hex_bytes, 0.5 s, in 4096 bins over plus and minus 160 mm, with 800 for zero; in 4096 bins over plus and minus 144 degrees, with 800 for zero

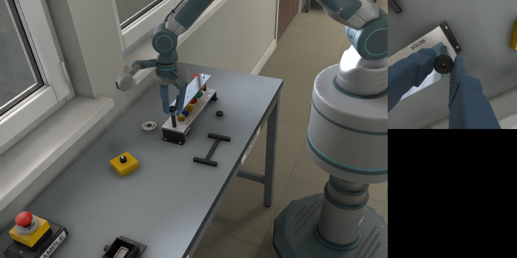R -140 730 1058, -8 100 -2, -95 -8 -30, 25. Base. Camera 858, -5 61 79, 100 8 0

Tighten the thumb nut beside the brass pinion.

7AD7E78038027DC9B7FFF800800800
